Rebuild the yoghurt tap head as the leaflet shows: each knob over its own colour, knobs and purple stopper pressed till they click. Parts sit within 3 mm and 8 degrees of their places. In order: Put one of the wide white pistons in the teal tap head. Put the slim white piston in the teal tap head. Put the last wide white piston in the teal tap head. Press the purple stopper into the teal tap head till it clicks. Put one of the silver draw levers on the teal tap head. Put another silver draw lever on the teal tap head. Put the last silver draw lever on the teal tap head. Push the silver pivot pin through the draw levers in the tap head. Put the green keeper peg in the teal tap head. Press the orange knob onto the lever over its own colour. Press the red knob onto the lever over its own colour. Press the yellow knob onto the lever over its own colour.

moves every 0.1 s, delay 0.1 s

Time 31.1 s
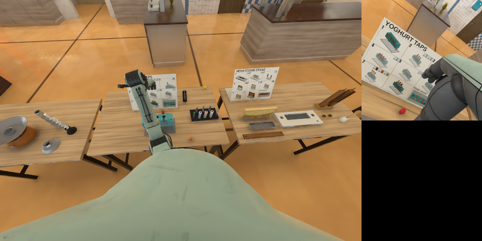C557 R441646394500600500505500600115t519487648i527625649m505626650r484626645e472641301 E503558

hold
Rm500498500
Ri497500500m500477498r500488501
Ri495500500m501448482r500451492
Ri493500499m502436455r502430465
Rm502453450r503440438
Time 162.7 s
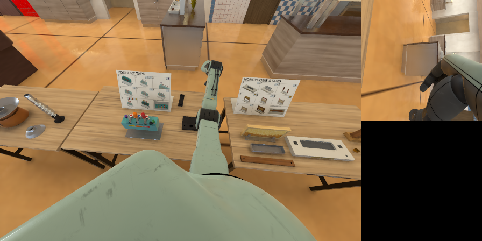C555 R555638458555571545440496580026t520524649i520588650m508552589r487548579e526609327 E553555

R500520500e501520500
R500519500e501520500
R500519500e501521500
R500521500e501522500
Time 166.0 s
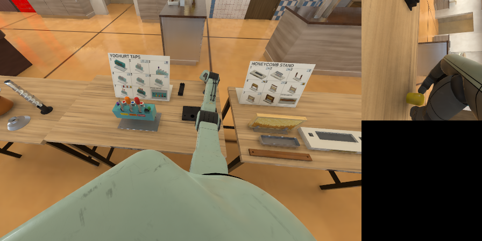C555 R555656457555571545440496580014t520531649i521577650m508552589r487548579e526611326 E553555

R500500500t499504500i500494500
Rt500504500i501494500
Rt500502499i500496499
Rt501509498i501491497m500500498r500500498
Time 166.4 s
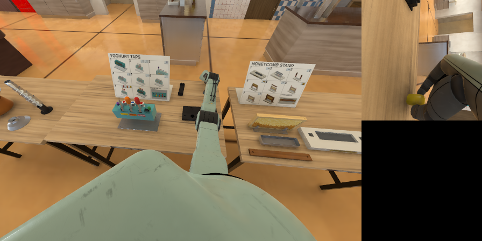C555 R555656457555571545440496580011t519533649i521573651m508552589r487548579e526611326 E553555

Rt502516495i503485494m500499496r500500496
R500498500t502519495i503484494
R497490498t502520495i503484495m500500496r500500496
R493481495500499500500t502519495i502483494m500500496r500500497
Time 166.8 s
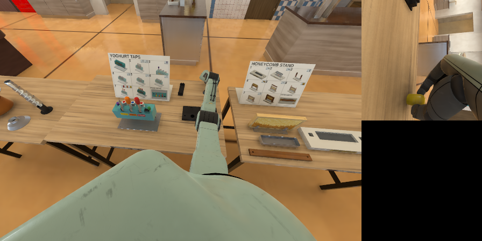C555 R554655457555571545440496580008t519534648i522572650m508552585r487548575e526612325 E553555

R485477491m500500496r500500497
R477478487m500500496r500501497
R471479483500499500500
R466477480t503518495m500500496r500501497
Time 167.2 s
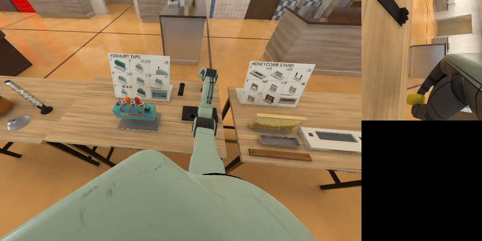C555 R545645452554570546438496578008t519535648i521572650m508552580r487549571e521620320 E553555

R462476478499499500500
R459477476499498500500m500501497r500501498
R459478476
R459479476499499500500m500501498r500502498
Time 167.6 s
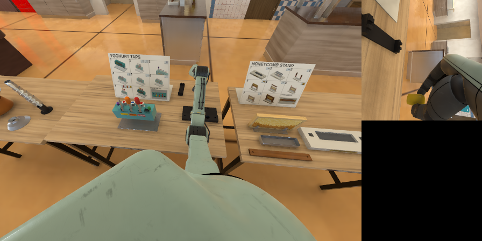C555 R528635441552570548436496577009t519535648i521572650m509553577r487550569e513628315 E553555

R459479476499498500500
R459479475
R459479475500498500500
R459481475
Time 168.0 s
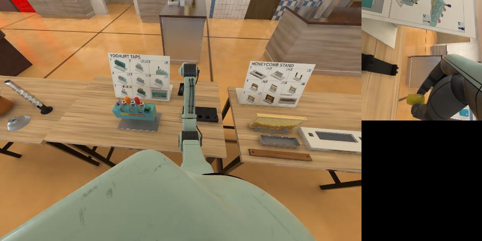C555 R510625430551570550434495575009t519535648i521572650m509553576r487552567e505633311 E553555

R458481475499498500500
R458481474499498500500
R458481474499498500500
R459481474499498500500
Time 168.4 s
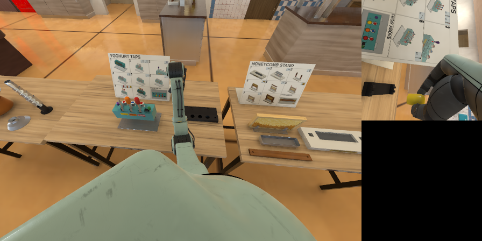C555 R491617419549570551431496572009t519535648i521572650m509553576r487552567e496634309 E553555

R459482473499498500500
R458482473499498500500
R458483472499498500500
R459483472500498500500
